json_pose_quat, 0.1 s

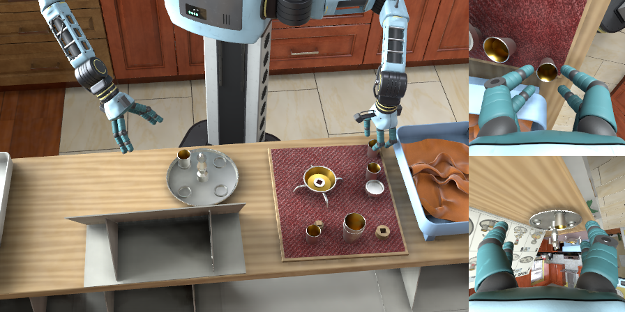R 454 -78 111, 16 69 -71, -97 22 0, 112, tips 19 -66 131, 19 66 131, -19 66 131, -19 -66 131. L 202 553 83, 1 0 -100, -80 -60 0, 39, tips 19 28 131, 19 -27 131, -19 -27 131, -19 27 131. Base. Camera 1494 602 1525, -58 -22 -78, -36 93 0
{"right": {"position": [0.454, -0.078, 0.111], "rotation": [0.301, -0.576, 0.722, 0.237], "gripper": 0.112, "thumb": [0.019, -0.066, 0.131], "index": [0.019, 0.066, 0.131], "middle": [-0.019, 0.066, 0.131], "ring": [-0.019, -0.066, 0.131]}, "left": {"position": [0.202, 0.553, 0.083], "rotation": [0.000, -0.896, 0.445, -0.003], "gripper": 0.039, "thumb": [0.019, 0.028, 0.131], "index": [0.019, -0.027, 0.131], "middle": [-0.019, -0.027, 0.131], "ring": [-0.019, 0.027, 0.131]}, "base": [0.000, 0.000, 0.000]}

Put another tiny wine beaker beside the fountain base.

{"left": {"position": [0.203, 0.553, 0.080], "gripper": 0.038, "thumb": [0.018, 0.028, 0.131], "index": [0.019, -0.026, 0.131], "middle": [-0.019, -0.026, 0.131], "ring": [-0.019, 0.025, 0.131]}}
